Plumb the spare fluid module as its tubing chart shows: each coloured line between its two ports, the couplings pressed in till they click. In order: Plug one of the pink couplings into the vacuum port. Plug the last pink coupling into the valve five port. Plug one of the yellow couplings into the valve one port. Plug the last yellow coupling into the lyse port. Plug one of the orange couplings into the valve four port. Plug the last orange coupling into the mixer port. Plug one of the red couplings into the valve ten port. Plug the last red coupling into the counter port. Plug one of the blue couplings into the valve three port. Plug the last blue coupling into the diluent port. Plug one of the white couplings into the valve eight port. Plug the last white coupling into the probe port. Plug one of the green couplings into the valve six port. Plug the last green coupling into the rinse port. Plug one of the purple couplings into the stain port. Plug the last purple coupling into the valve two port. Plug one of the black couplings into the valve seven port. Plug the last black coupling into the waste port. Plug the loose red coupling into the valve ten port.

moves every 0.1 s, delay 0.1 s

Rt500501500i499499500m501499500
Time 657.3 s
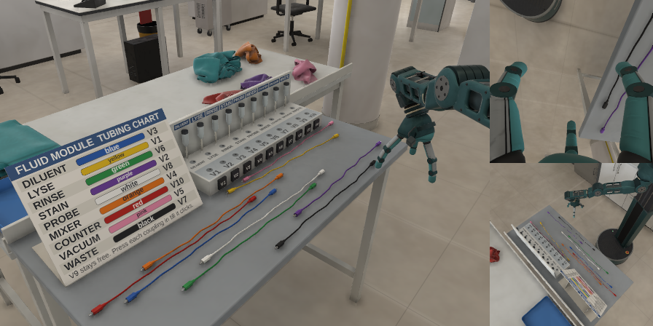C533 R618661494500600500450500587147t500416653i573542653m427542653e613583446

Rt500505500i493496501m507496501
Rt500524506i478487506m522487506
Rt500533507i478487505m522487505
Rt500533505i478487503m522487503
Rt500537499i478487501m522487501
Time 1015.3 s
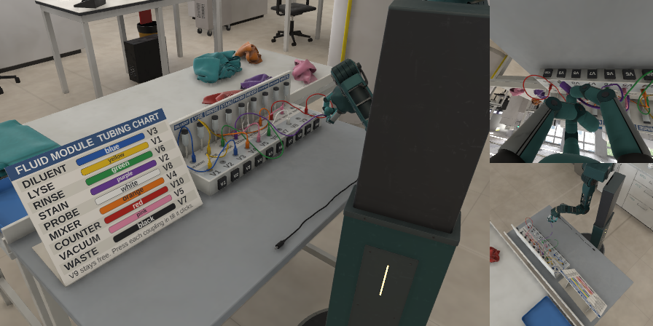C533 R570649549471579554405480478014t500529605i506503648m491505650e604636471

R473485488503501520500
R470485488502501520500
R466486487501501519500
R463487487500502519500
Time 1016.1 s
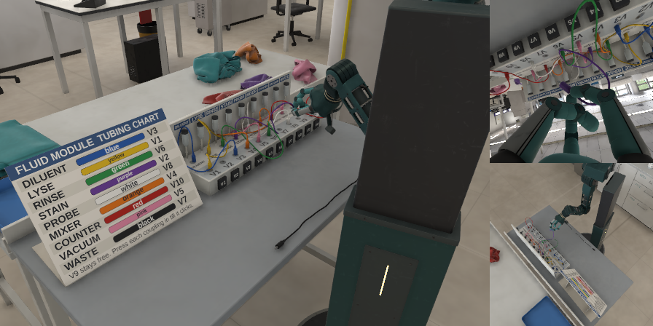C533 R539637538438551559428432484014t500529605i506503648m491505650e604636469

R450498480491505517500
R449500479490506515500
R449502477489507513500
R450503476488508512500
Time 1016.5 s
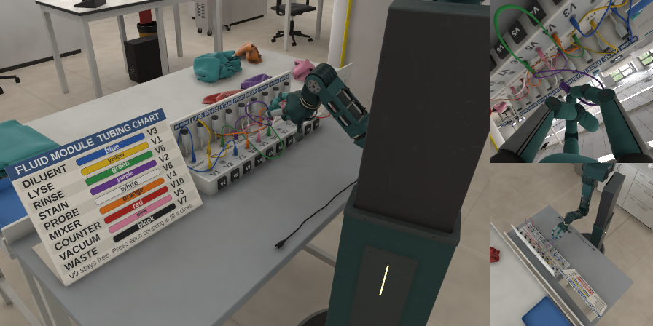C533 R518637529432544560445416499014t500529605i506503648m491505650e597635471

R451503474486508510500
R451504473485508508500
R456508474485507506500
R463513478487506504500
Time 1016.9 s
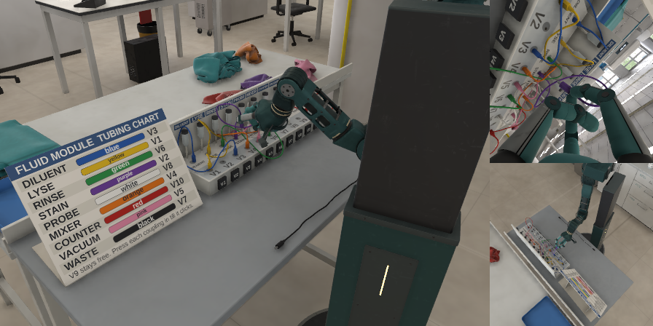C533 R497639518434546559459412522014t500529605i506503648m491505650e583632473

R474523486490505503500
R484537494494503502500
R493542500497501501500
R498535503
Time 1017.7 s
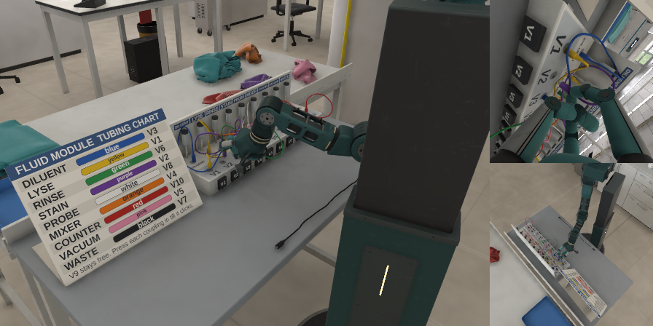C533 R486660514436551557464414536014t500529605i506503648m491505650e579631473

hold
hold
hold
R500504502499499503500
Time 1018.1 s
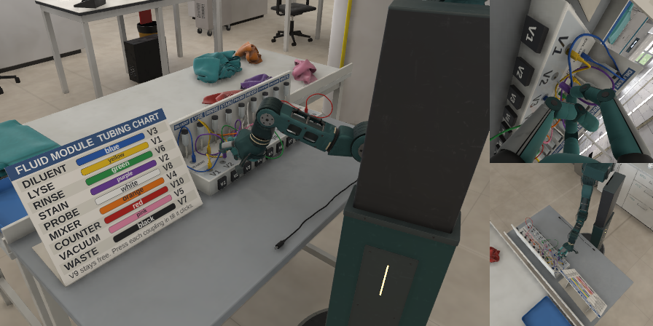C533 R486661514436551557464414536014t500529605i506503648m491505650e579631473

R500508505498499506500
R499508506499500505500
R498506506
R498505506
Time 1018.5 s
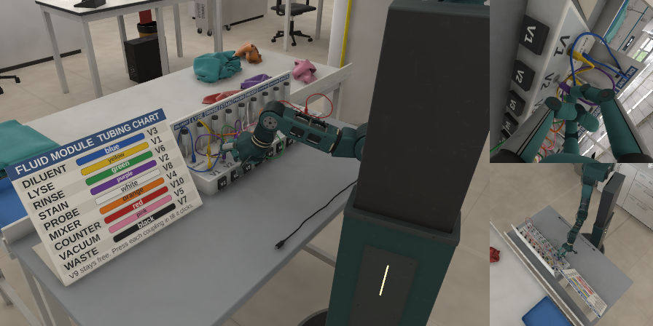C533 R485663516433548556469413537014t500529605i506503648m491505650e581632473

R498505505
R499505502
R501505499
hold
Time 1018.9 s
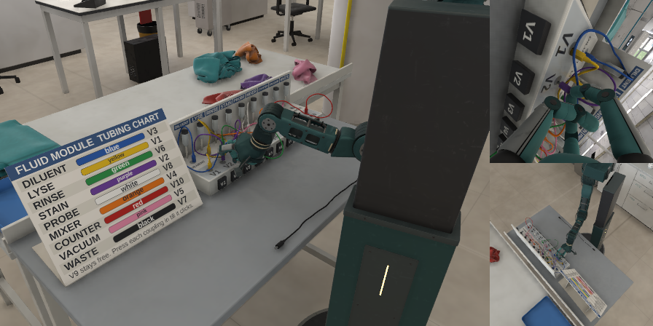C533 R485665518432547556469412537014t500529605i506503648m491505650e581631474

Rt500500502
Rt500500501
Rt500500499
Rt500500499
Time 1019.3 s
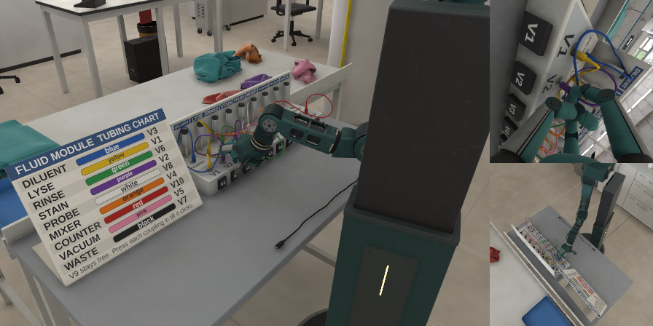C533 R485665517432547556469412537014t500529606i506503648m491505650e581631474

R501506499
R501509499
R502512499
R503514499
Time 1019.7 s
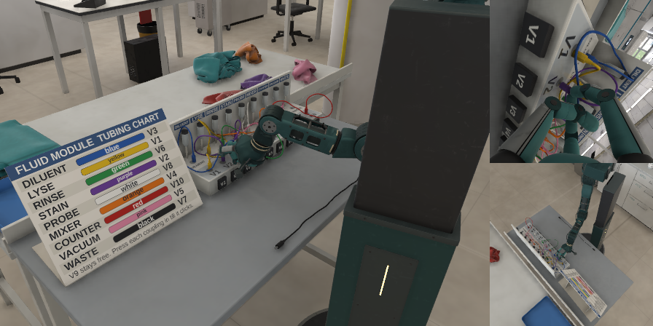C533 R485666517432547557470412536014t500529605i506504648m491505650e581631473

R503514499
hold
R502506499
R501504500
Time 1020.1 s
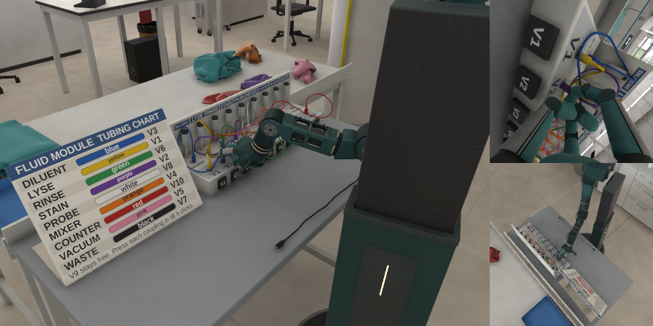C533 R485668517432546557471412536014t500529605i507504649m491505650e582632473

R501503500
hold
hold
R501500500
R501497500
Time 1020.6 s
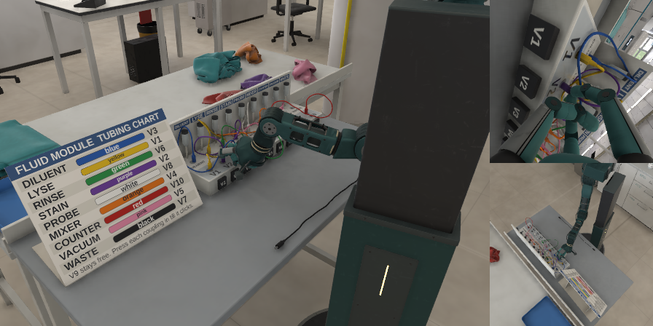C533 R485667517432547557470412537014t500529605i507504649m491505650e582632473

hold
R500498500
hold
hold
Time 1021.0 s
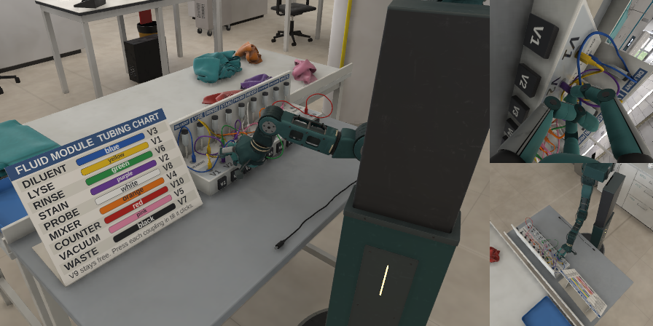C533 R485667517433548556469413537014t500529605i506504648m492505650e582632473

Ri504502500m495503499
Rt500500499i509505499m491505499
Rm491505499
Rt500500501i511506501m489506500
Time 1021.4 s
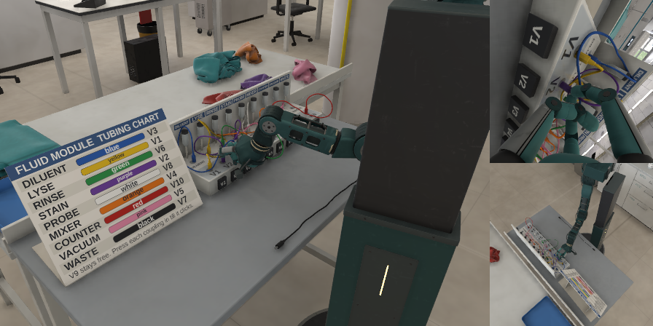C533 R485667517433548556469412537017t500529605i508505648m489506648e581631473

Rt500500501i506503503m497502502
Rt500500501i502501504m501500503
Rt500500502i499499504m504498503
Rm503498502
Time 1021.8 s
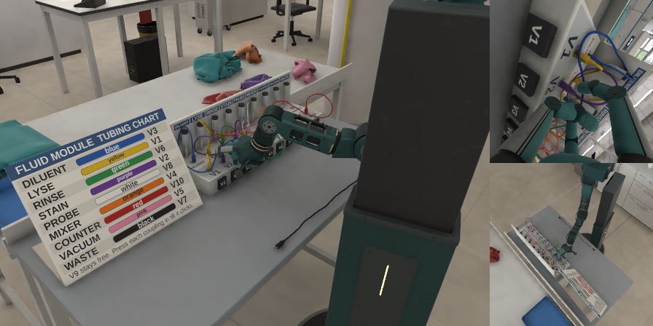C533 R485667517433548556469412537030t500529605i517510650m481511650e581631473

Rt500500501
hold
hold
R508493493
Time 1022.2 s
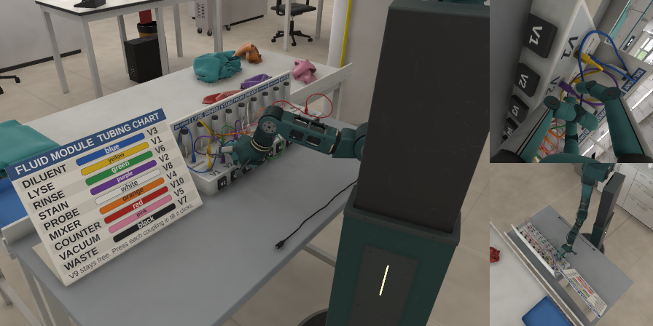C533 R485667517433548556469412537027t500529607i515509652m484509652e581631473

R517485486
R526476479
R529467477
R527457481501499500500
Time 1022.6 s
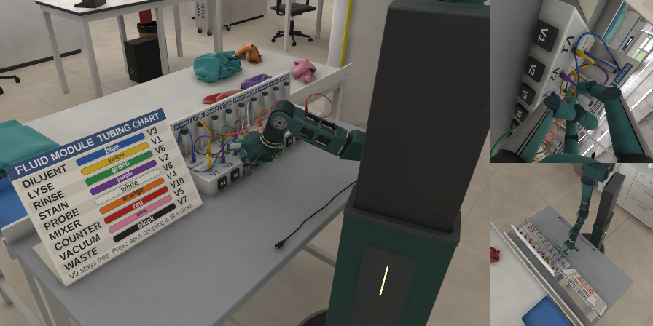C533 R493659511433548556469413537027t500529607i516509652m484509652e587633471

R524454489503498500500
R527462498507494498500
R534474506510491496500
R540485510512489495500
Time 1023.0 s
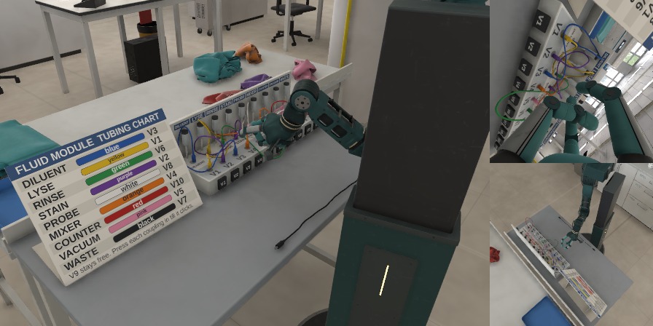C533 R505642507430546555465411529027t500529606i516509652m484509652e593635469

R544493510513488493500
R544501509513488491500
R542506509511489489500
R539511509510490487500
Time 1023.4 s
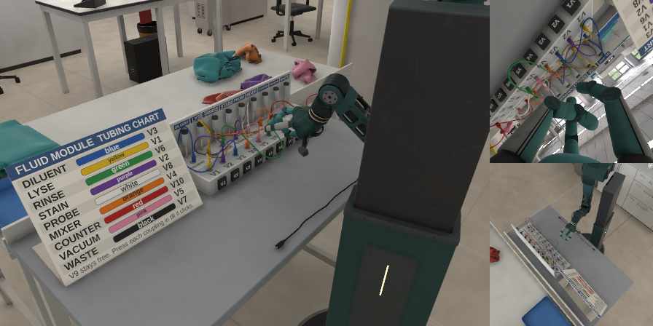C533 R523640511425545549452413506027t500529607i516509652m484509652e607636466

R536515510508491485500
R532517510507491484500
R530517510506492483500
R529517510506492483500
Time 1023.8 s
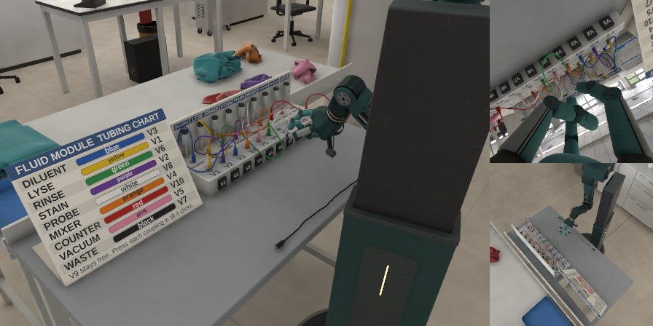C533 R538647515429555544435425488027t500529606i516509652m484509652e617636462

R528517510505492483500
R526517510505493482500
R525516510504494482500
R524515510504494482500
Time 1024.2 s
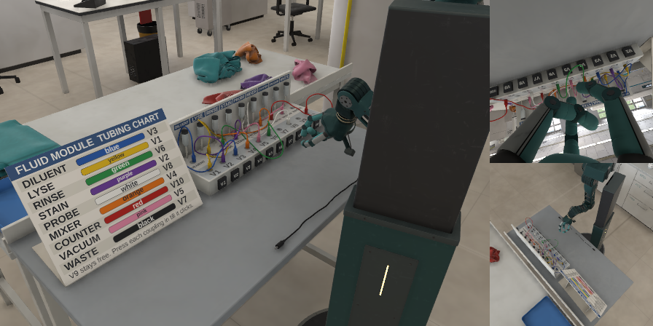C533 R550654519440569541420445475027t500529606i516509652m484509652e619635459

R524514509504494481500
R523513508503494481500
R523512507503494481500
R522511507503494481500
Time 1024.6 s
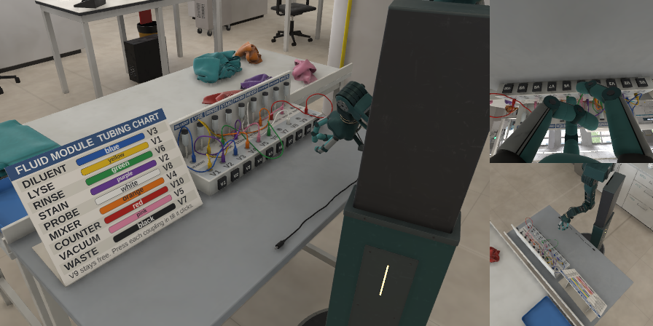C533 R560660522457581540411470465027t500529607i516509652m484509652e619635458

R521510506502495481500
R521508505502495481500
R521508504502495481500
R521508503502495481500
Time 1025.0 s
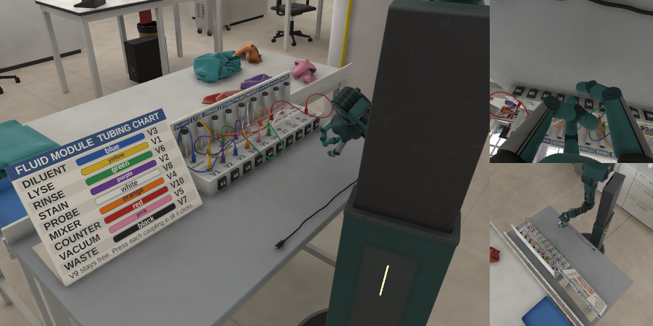C533 R570665525477589539410496457027t500529606i516509652m484509652e618635459

R521507503502496481500
R521507503501496481500
R521506503501495481500
R521506502502495481500
